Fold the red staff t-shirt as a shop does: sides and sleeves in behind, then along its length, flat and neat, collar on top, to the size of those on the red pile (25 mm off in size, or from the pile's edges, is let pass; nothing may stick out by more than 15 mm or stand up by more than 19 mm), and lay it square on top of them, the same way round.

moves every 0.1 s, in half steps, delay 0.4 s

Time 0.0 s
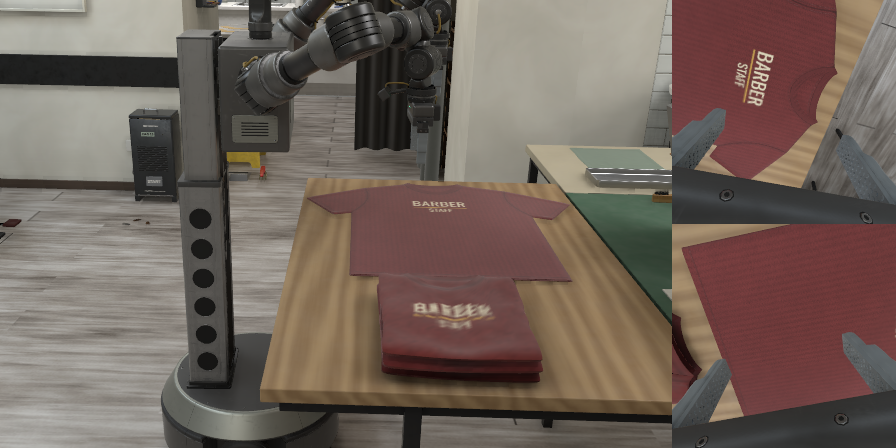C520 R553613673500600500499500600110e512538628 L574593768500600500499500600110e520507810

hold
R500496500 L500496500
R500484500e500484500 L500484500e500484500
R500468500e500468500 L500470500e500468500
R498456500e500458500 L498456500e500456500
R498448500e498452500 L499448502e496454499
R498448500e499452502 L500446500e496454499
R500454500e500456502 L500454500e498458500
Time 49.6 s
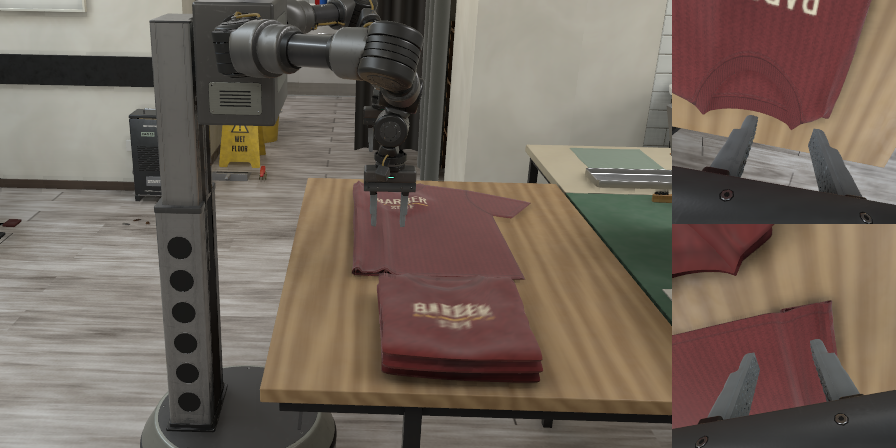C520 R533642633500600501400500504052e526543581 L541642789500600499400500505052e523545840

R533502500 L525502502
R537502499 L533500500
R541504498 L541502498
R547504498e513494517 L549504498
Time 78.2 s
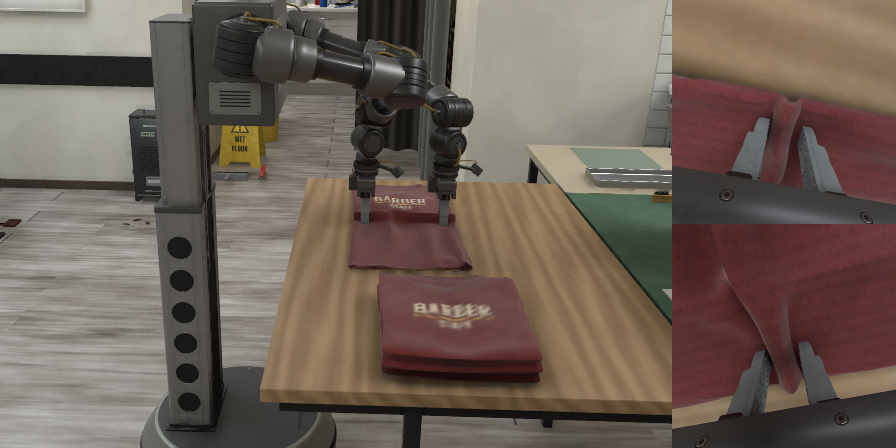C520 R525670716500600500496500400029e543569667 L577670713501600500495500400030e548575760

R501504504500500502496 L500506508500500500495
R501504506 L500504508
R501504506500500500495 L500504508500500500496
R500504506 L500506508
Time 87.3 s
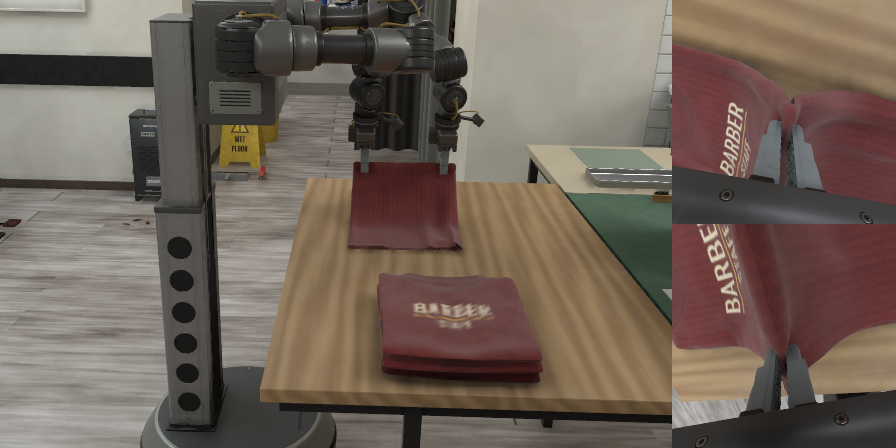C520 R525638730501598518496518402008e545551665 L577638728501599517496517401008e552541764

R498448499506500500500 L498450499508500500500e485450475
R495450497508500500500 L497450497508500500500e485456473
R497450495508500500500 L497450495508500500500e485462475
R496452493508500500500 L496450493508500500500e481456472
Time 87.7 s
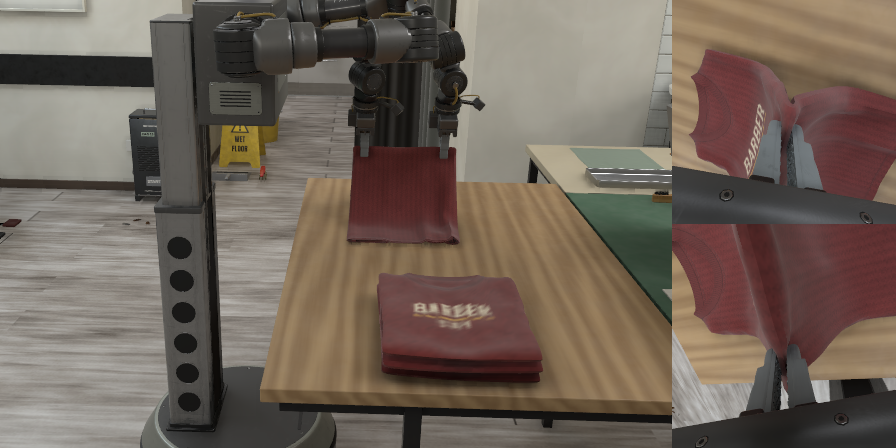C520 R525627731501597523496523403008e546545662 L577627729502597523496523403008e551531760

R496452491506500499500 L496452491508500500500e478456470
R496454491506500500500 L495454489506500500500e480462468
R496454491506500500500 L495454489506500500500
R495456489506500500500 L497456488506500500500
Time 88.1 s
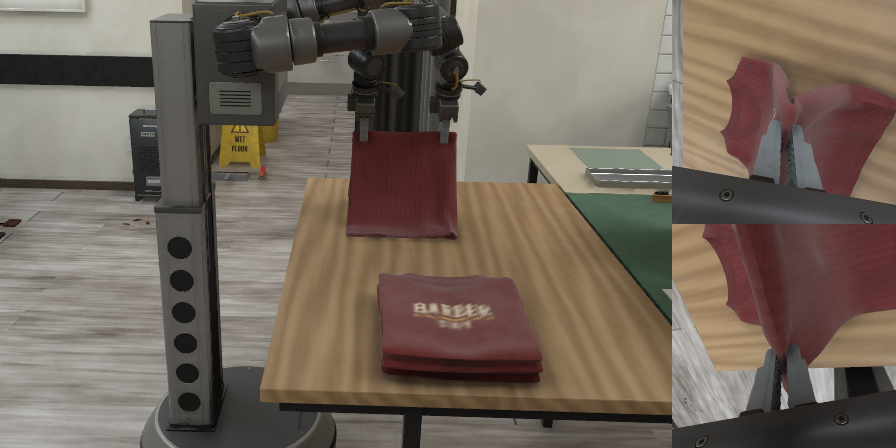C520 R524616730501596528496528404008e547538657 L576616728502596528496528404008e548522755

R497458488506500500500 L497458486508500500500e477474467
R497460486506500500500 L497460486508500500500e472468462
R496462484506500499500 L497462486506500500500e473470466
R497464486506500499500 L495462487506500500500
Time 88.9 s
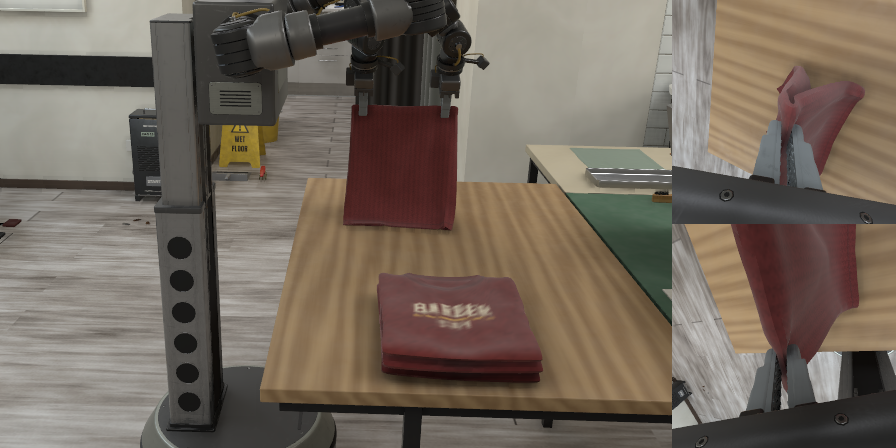C520 R522598725502593537496537407008e546527646 L575598723502593537496537407008e538507742

R497476488504500501500 L495478489504500501500
R498480490 L496482491e482490478
R499490494502500500500 L499488494502500500500
hold
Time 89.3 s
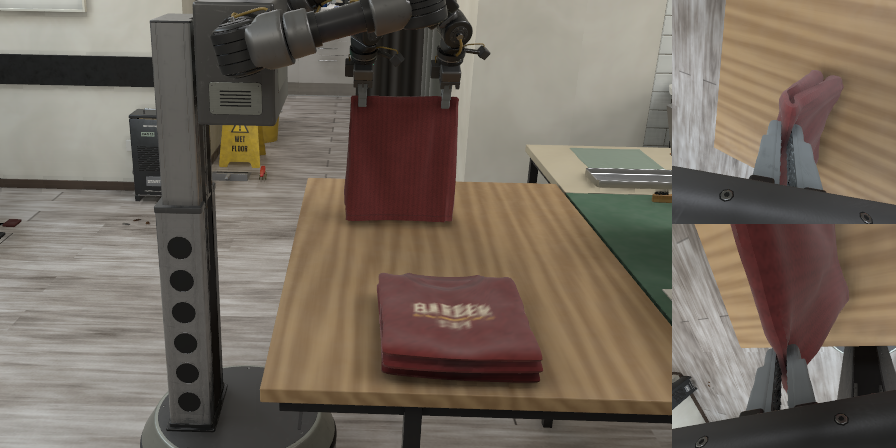C520 R522592723502592539496539408008e545523641 L575592720502592539496539408008e535504737

hold
R500500502
hold
hold
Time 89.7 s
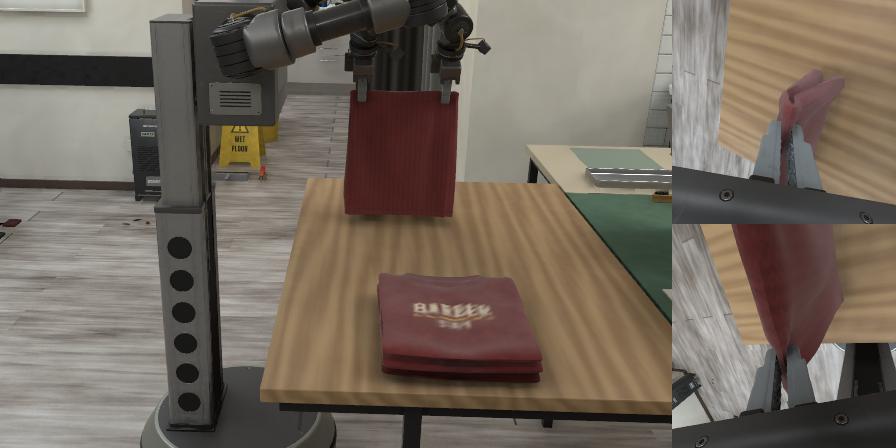C520 R521589721502591541496541409008e544521637 L574589718502591541496541409008e532503733

hold
hold
hold
hold
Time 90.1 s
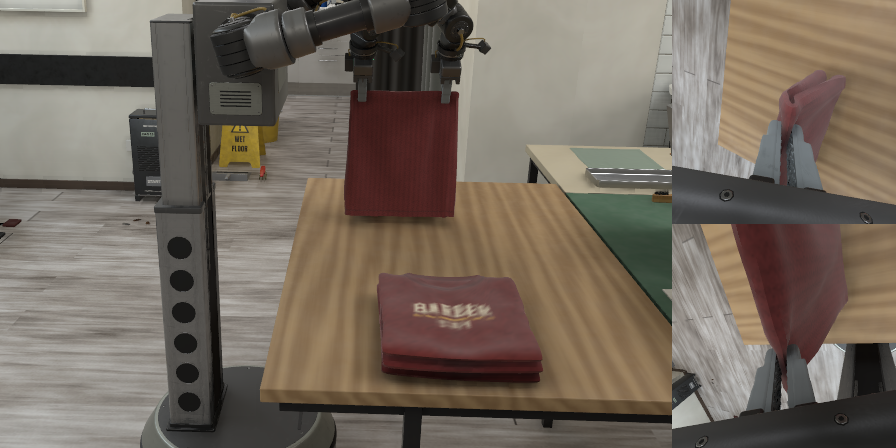C520 R522589721502591541496541409008e544521637 L574589719502591541496541409008e532503733

hold
hold
hold
hold
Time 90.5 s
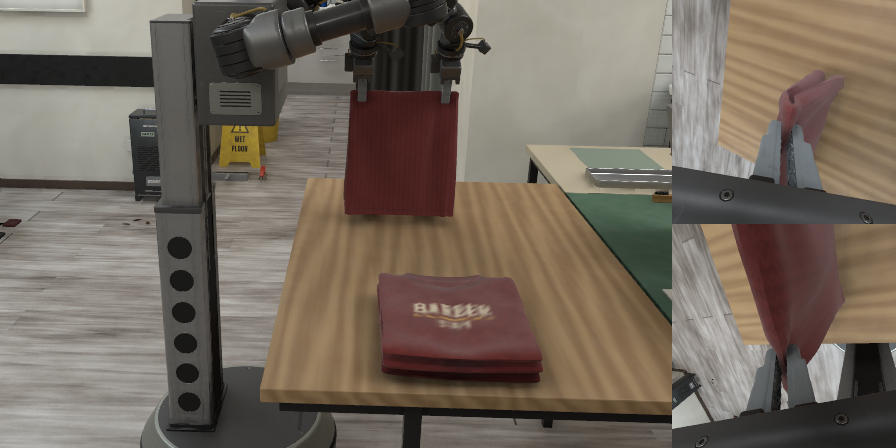C520 R522589721502591541496541409008e544521637 L574589719502591541496541409008e532503733

hold
hold
hold
hold
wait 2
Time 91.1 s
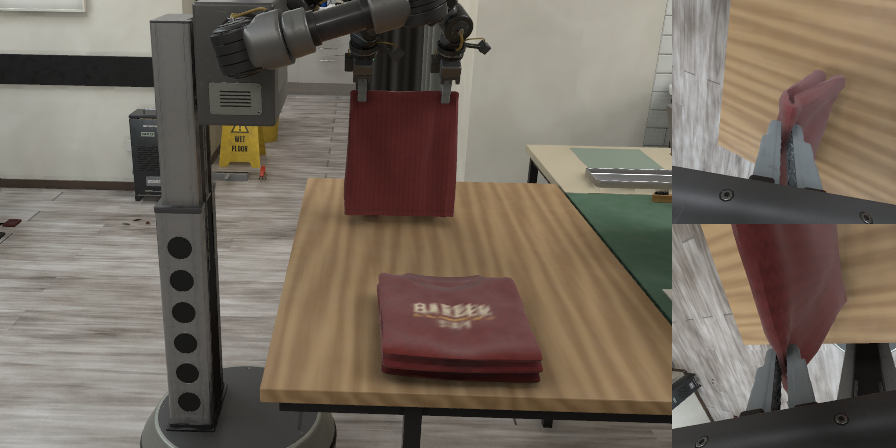C520 R522589721502591541496541409008e544521637 L574589719502591541496541409008e532503733

R498494500 L500496500
R498482500e500480500 L500484500e500484500
R500466500e500464500 L498466500e500466500
R500454500e500454500 L498452500e500454500
R498446500e498450499 L498444500e496450499
R498448500e498452499 L500448500e498452499
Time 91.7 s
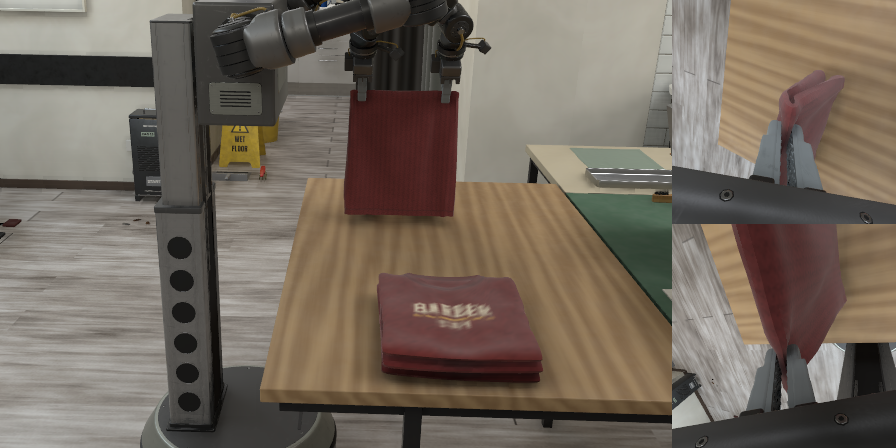C520 R521588721502591541496541409008e544521637 L574588718502591541496541409008e532503733

R500452500e500452500 L500452500e498454499
R500454500e500454500 L500454500e500456498
R500460500e500460500 L500460500e502460500
R500476500e502474501 L498476500e504470501
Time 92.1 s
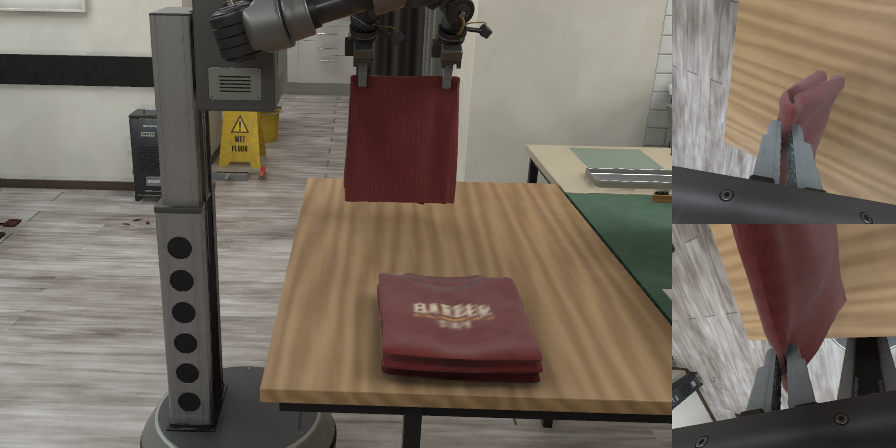C520 R521578721502591541496541409008e544512637 L574578719502591540496541409008e531494733

hold
hold
hold
hold
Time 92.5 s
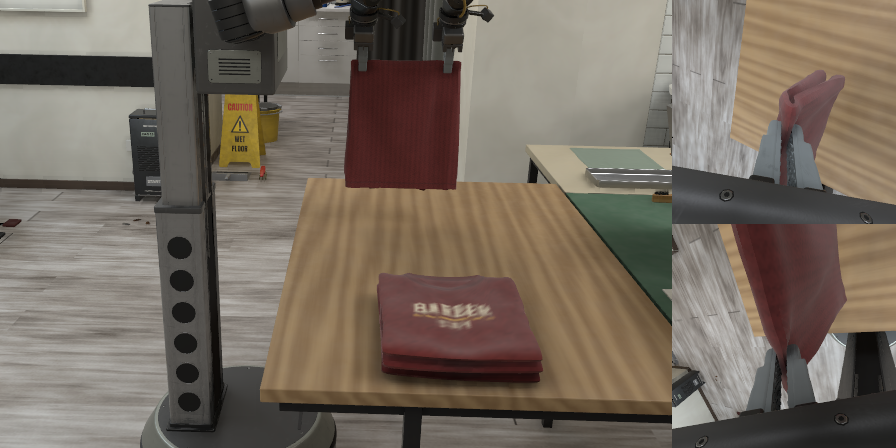C520 R521569721502591541496541409008e544502637 L574569718502591541496541409008e531484733

hold
hold
B495500500
B487500500
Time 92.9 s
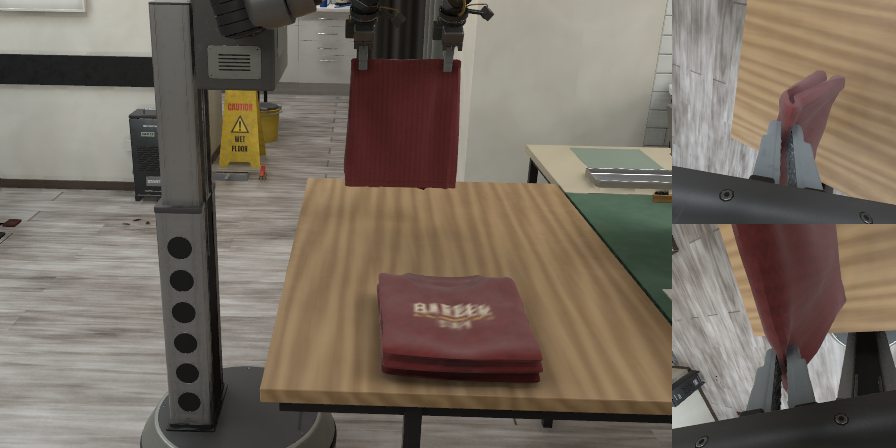C520 R522569721502591541496541409008e544501637 L574569719502591541496541409008e532483733

B478500500
B471500500
B463500500
B457500500
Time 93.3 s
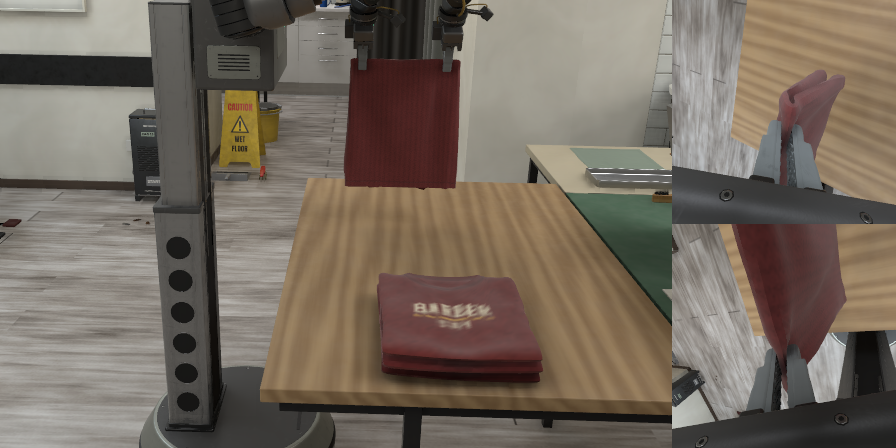C520 R521569721501591541496541409008e544501637 L573569719502591541496541409008e531483733

B450500499
B445500499
B440500499
B437500500
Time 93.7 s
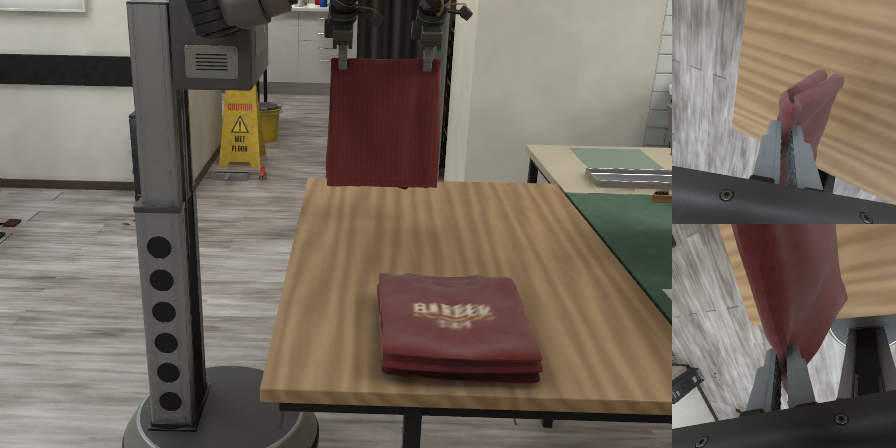C520 R506569721502591541496541409008e531501637 L559569719502591541496541409008e519483734

B434500500
B430500499
B429500499
B429500499
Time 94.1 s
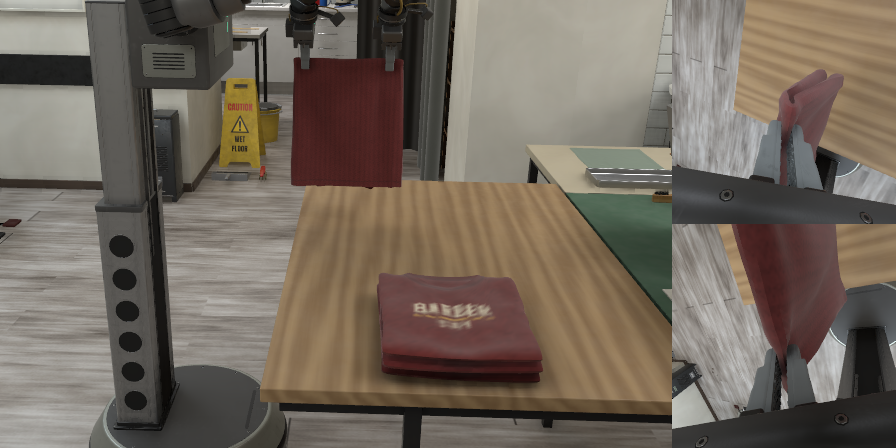C520 R482569722502591541496541409008e508501638 L535569720502591541496541409008e495483734

B429500499
B430500499
B433500500
B436500500
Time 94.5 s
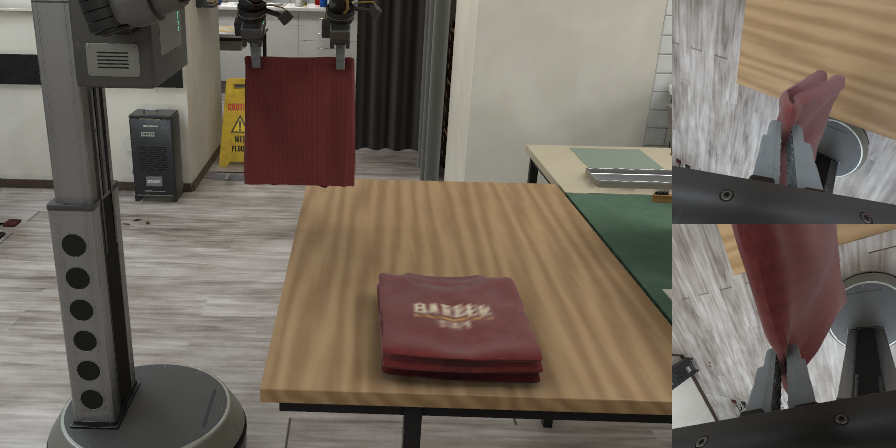C520 R451569723502591541496541409008e478501639 L504569720502591541496541409008e465483735

B439500500
B445500499
B450500499
B456500500
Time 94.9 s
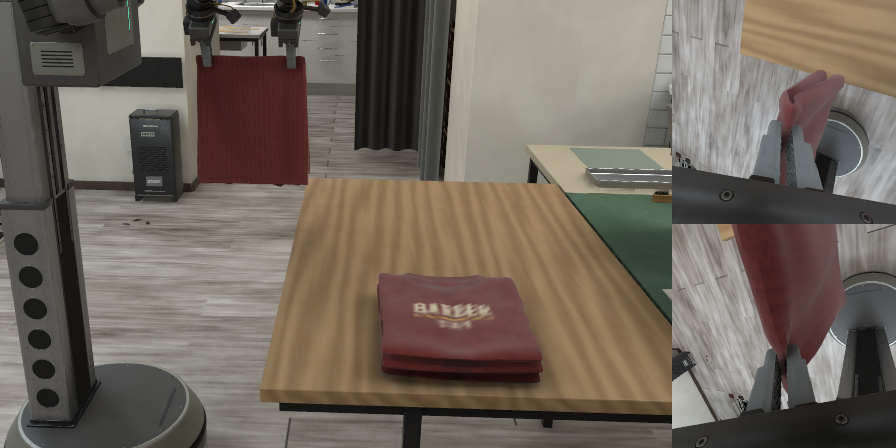C520 R421569724502591541495541409008e447501640 L474569721502591541496541409008e435483736

B463500500
B470500500
B477500500
B486500500
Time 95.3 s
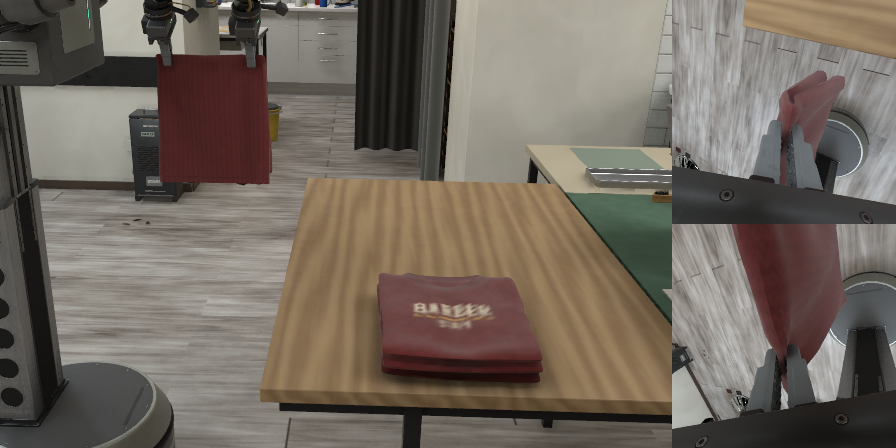C520 R397569725502591541495541409008e423501641 L450569722503591540496541409008e411483737

B494500500
hold
hold
hold
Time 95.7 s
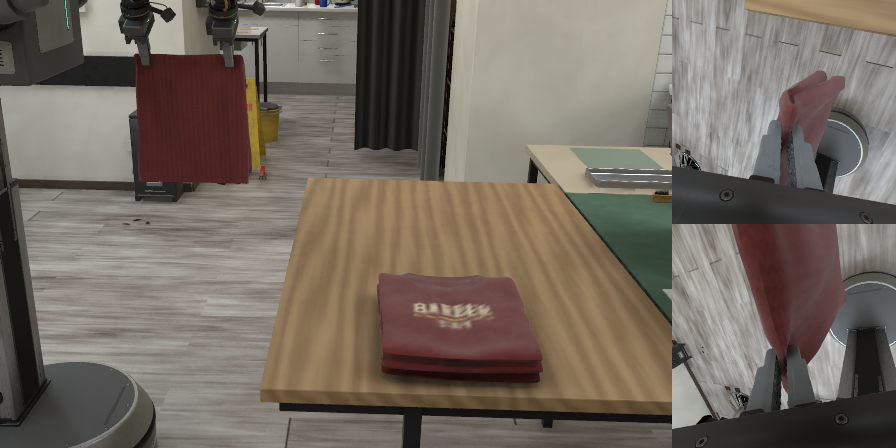C520 R385569725502591541495541409008e409501641 L438568723503591540496541409008e397483738

hold
hold
hold
hold
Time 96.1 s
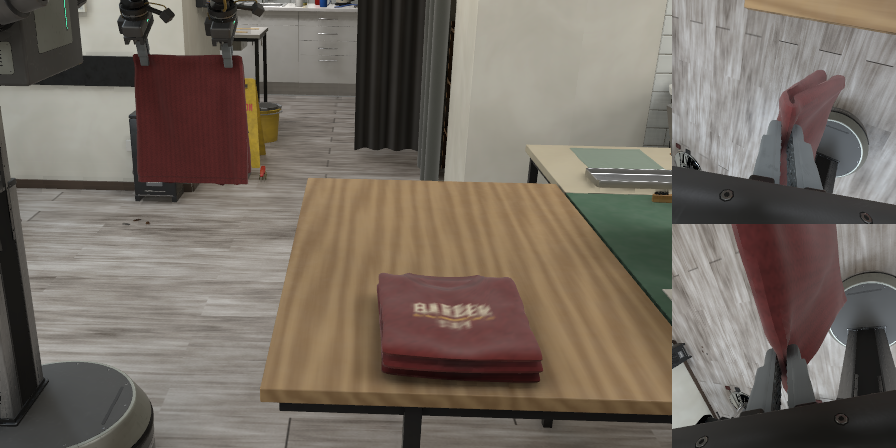C520 R386569725502591541495541409008e407501641 L438569722502591540495541409008e395483738

hold
hold
hold
hold
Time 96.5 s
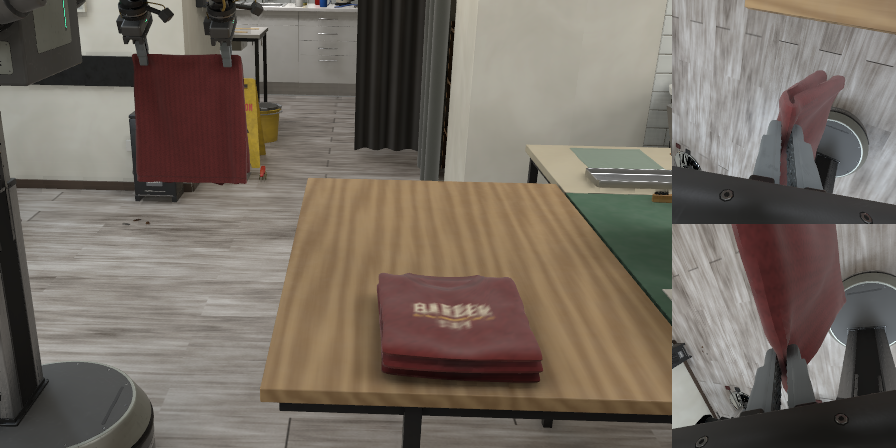C520 R385569725502591541495541409008e407501641 L437569723503591540495541409008e395483738

hold
hold
hold
hold
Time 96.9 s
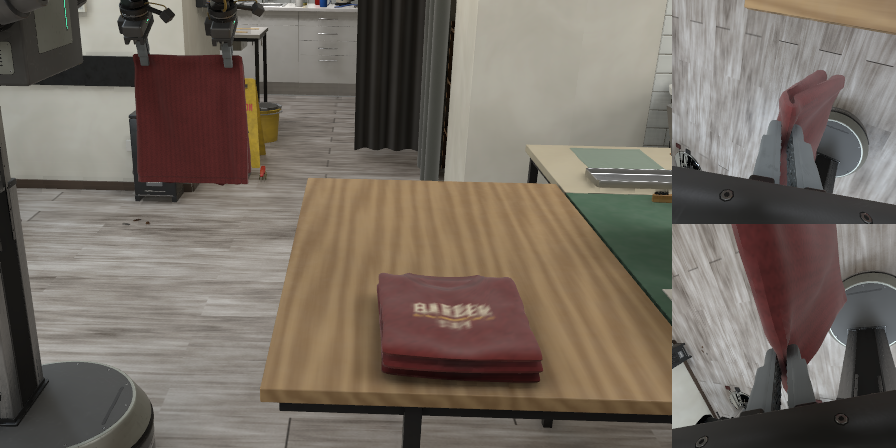C520 R385569725502591541495541409008e407501641 L438569723502591541495541409008e395483738

hold
hold
hold
L499500502 B500500499
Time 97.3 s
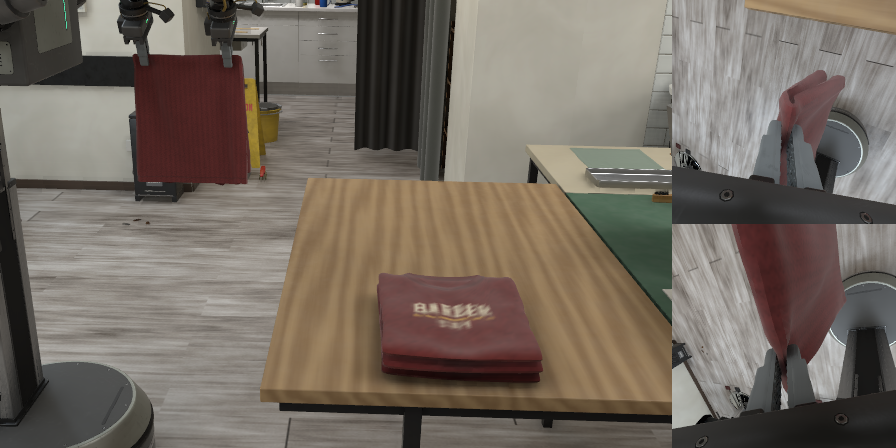C520 R385569725502591541495541409008e407501641 L438569723502591541495541409008e395483738

R500500502 B500500498
R499500502 L499500504 B500500496
R499500502500498500500 L499498504500498500500 B500500494
R499498504 L500498506 B500500492
R498498507500498500500 L498498509500498500500 B500500491
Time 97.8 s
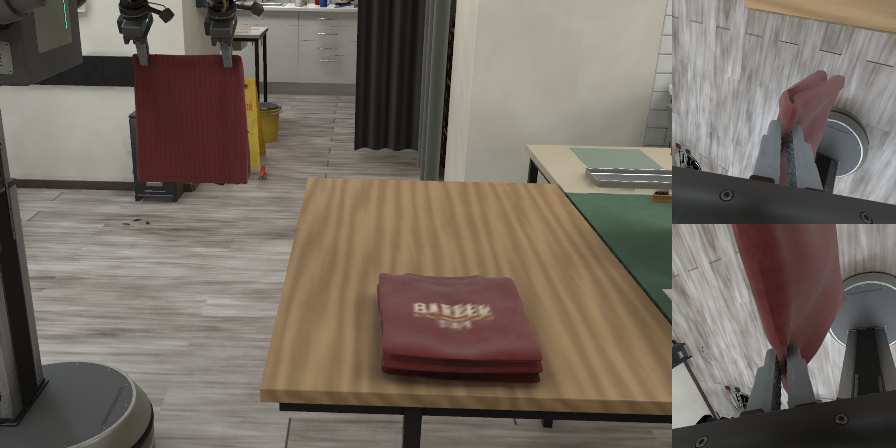C520 R385569725502591541495541409008e407501641 L437569723503591541495541409008e395483738

R498500509500498500500 L497500513500498500500 B500500490
R499500511500496500500 L498500517500496500500 B500500488
R497500513502496500500 L499500521500496500500 B500500487
R497498513502496500500 L498498523502496500500 B500500486
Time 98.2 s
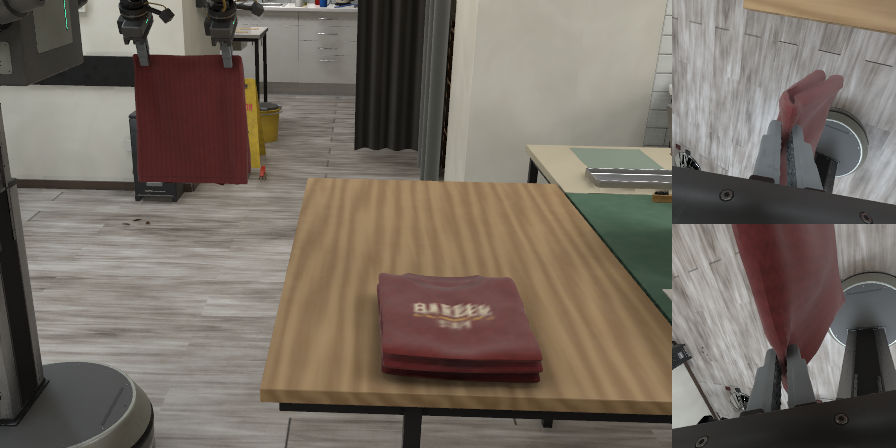C520 R385569725502591541495541409008e406501640 L438569722503591540495540409008e396482737

R498498515500494500500 L498498523502494500500 B500500484
R496498516500494500500 L496498526500494500500 B500500483
R496500517500494500500 L497500530500494500500 B500500482
R497500521500494500500 L498500533500492500500 B500500481
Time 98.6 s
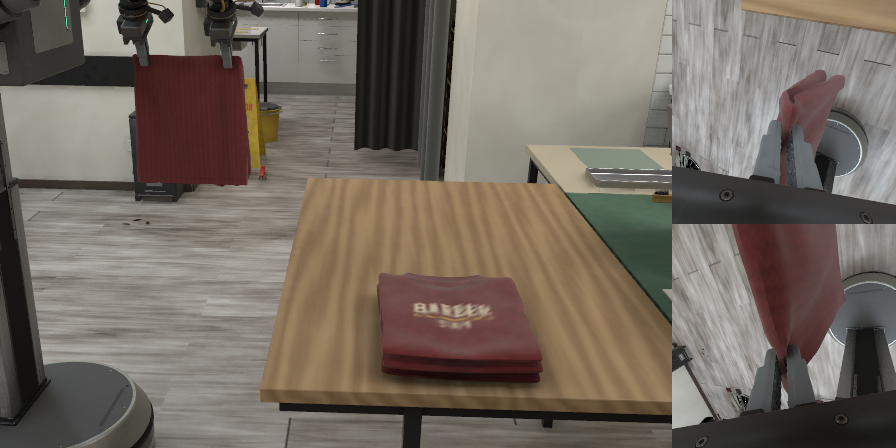C520 R385569724503591541494541409008e404501638 L438569720503592540494540409008e398481738

R498500523500492500500 L499500535500492500500 B500500480
R496500524502492500500 L497498538500492502500 B500500479
R496500524502492500500 L495498538502492501500 B500500478
R496498524500492500500 L495498538502492500500 B500500477
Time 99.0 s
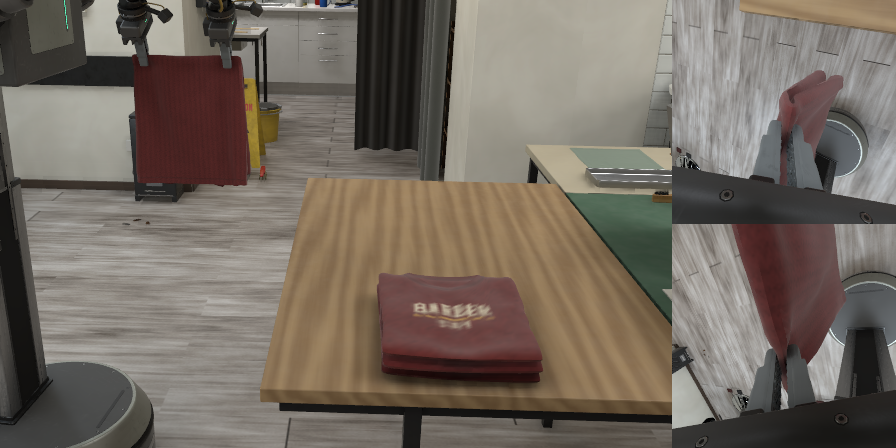C520 R385569723503591541493541409008e400501637 L438569719504591540493540409008e401480738

R496498524500492500500 L496498540500492500500 B500500477
R494498526500492500500 L497498544500492500500 B500500477
R495500528500490500500 L497500546500490500500 B500500476
R497500530502490500500 L498500548500490500500 B500500476
